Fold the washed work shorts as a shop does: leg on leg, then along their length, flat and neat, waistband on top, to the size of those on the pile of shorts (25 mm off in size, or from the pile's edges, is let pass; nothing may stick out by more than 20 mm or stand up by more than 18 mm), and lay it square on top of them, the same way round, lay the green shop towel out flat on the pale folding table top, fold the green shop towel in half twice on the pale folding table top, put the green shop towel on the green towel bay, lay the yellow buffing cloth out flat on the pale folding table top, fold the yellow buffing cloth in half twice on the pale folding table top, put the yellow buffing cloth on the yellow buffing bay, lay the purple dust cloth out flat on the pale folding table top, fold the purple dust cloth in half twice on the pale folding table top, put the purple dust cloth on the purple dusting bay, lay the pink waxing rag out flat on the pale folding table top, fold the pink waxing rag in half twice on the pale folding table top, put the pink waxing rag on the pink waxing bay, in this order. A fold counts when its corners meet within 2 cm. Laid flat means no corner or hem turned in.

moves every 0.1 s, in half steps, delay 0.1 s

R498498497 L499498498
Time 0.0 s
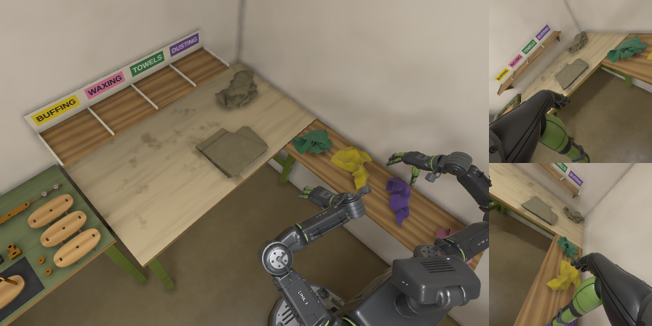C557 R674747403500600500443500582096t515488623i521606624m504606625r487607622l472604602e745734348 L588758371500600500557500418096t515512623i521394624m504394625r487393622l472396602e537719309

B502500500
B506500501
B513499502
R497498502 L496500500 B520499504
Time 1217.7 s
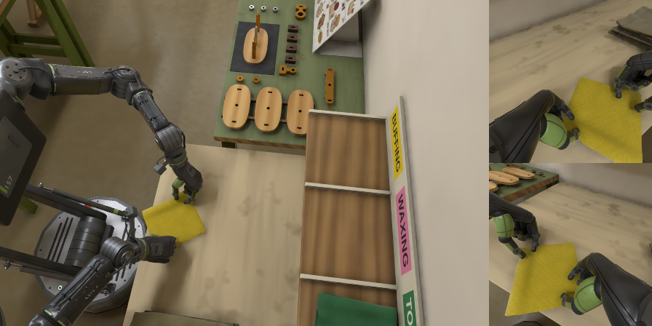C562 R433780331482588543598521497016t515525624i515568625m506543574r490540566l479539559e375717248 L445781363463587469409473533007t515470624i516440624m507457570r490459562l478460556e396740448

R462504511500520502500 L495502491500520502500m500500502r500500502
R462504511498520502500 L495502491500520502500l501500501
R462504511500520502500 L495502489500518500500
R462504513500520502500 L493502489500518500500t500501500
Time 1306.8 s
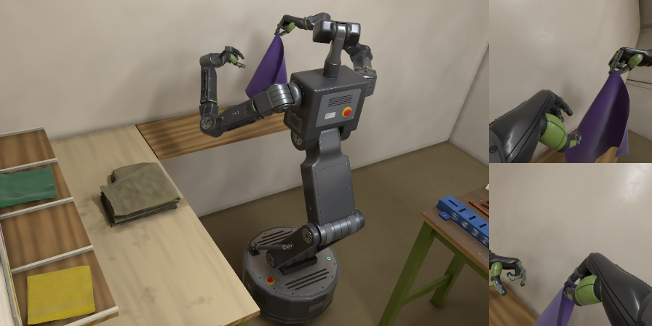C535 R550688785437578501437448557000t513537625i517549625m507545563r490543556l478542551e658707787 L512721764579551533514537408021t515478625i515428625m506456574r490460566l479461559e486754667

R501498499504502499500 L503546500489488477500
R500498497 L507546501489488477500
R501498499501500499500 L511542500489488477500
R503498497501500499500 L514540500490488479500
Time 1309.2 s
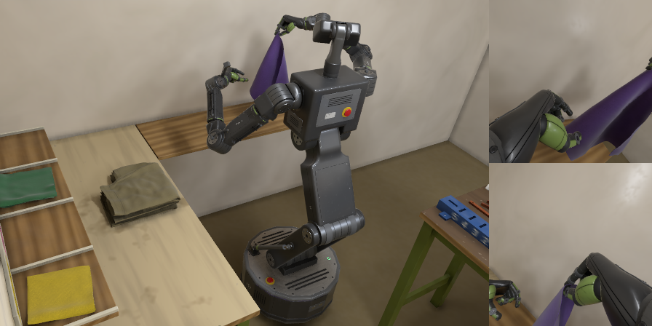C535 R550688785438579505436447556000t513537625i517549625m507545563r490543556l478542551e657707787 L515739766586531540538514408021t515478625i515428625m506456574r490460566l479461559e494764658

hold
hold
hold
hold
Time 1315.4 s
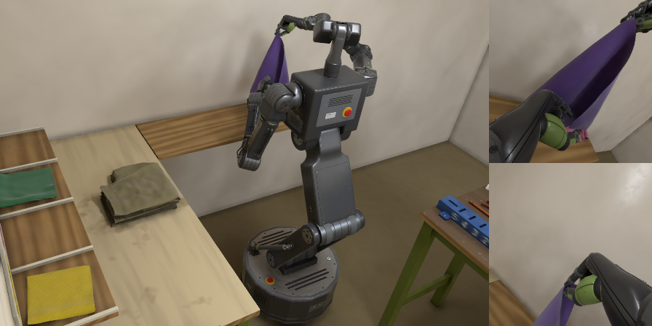C535 R551688785438579505436447556000t513537625i517549625m507545563r490543556l478542551e657707787 L558749766580525554553510416016t515475625i515432626m506456574r490460566l479461559e527783656

hold
hold
hold
hold
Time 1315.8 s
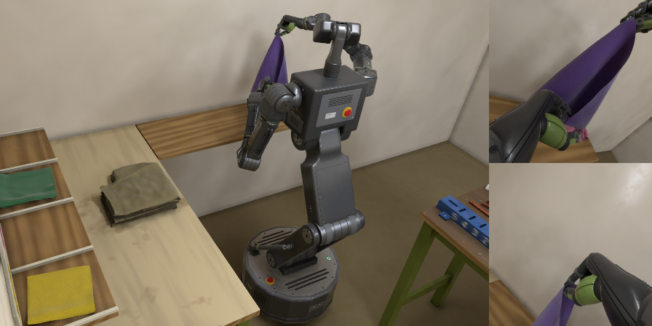C535 R551688785438579505436447556000t513537625i517549625m507545563r490543556l478542551e657707787 L557749766580525554553510416016t515475625i515432626m506456574r490460566l479461559e527783656

hold
hold
hold
hold
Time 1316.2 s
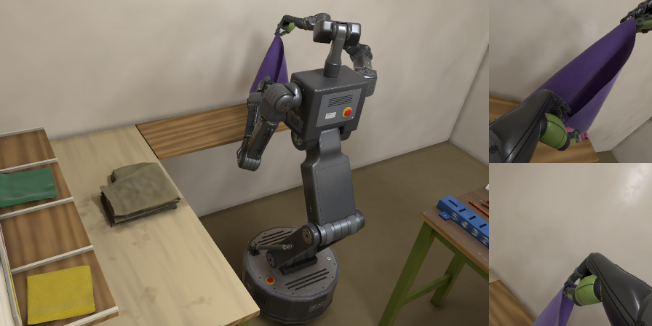C535 R551688785438579505436447556000t513537625i517549625m507545563r490543556l478542551e657707787 L557749766580525554553510416016t515475625i515432626m506456574r490460566l479461559e527783656

hold
hold
hold
hold
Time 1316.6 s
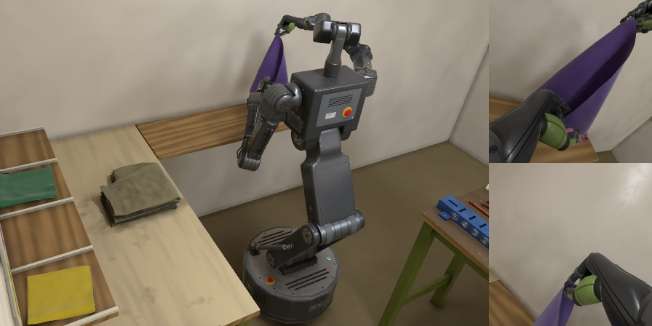C535 R551688785438579505436447556000t513537625i517549625m507545563r490543556l478542551e657707787 L557749766580525554553510416016t515475625i515432626m506456574r490460566l479461559e527783656

hold
hold
hold
hold
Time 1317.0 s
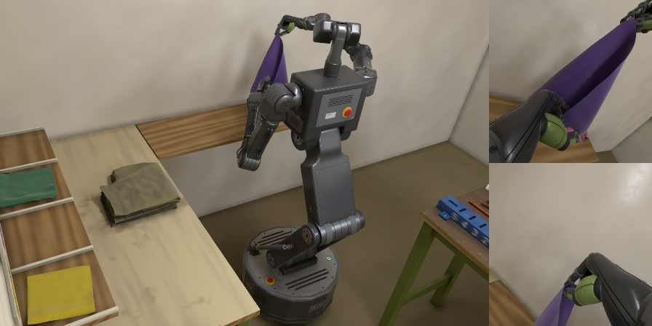C535 R551688785438579505436447556000t513537625i517549625m507545563r490543556l478542551e657707787 L557749766580525554553510416016t515475625i515432626m506456574r490460566l479461559e527783656

hold
hold
hold
hold
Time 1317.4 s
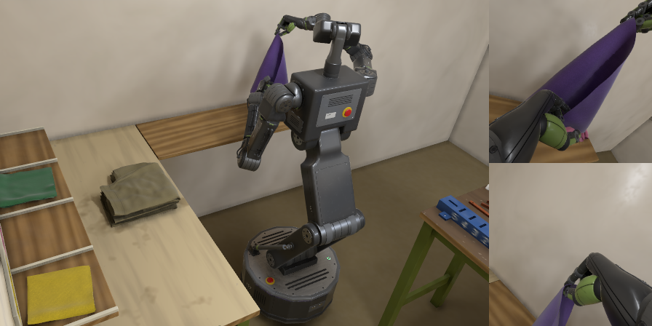C535 R551688785438579505436447556000t513537625i517549625m507545563r490543556l478542551e657707787 L557749766580525554553510416016t515475625i515432626m506456574r490460566l479461559e527783656

hold
hold
hold
hold
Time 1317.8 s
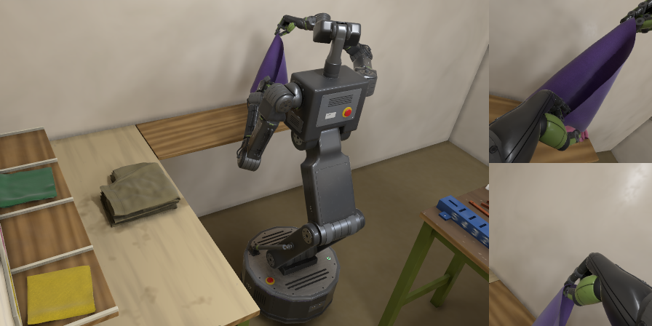C535 R551688785438579505436447556000t513537625i517549625m507545563r490543556l478542551e657707787 L557749766580525554553510416016t515475625i515432626m506456574r490460566l479461559e527783656

hold
hold
hold
hold
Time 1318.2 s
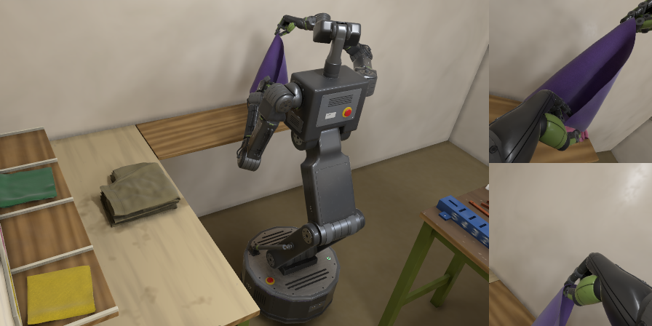C535 R551688785438579505436447556000t513537625i517549625m507545563r490543556l478542551e657707787 L557749766580525554553510416016t515475625i515432626m506456574r490460566l479461559e527783656

L501498501t500495500i500506500
L503496503
L503494503t499495500i500506500
L504494501t500495500i501506500
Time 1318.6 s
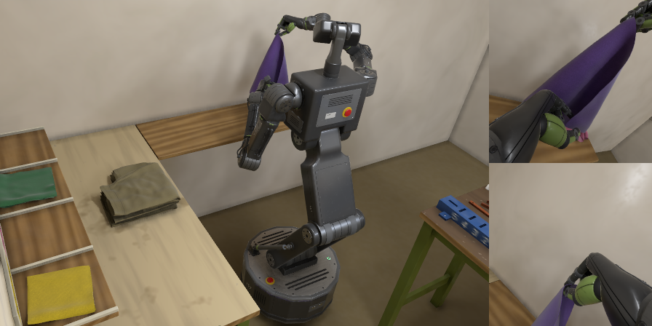C535 R551688785438579505436447556000t513537625i517549625m507545563r490543556l478542551e657707787 L558749767580525554553510416009t515470625i515437626m506456574r490460566l479461559e527783657

L504494501t500495500i501506500
L503494503t500495500i501506500
Lt500495500i501506500
Lt500495500i501506500
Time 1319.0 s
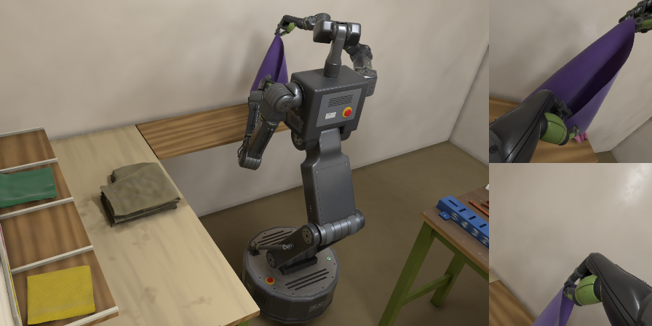C535 R551688785438579505436447556000t513537625i517549625m507545563r490543556l478542551e657707787 L558748768580525554553510416000t515465625i516444626m506456574r490460566l479461559e528783658

Lt500495500i501507499
Lt500495500i501507498
Lt500493499
Lt500494499i500504499
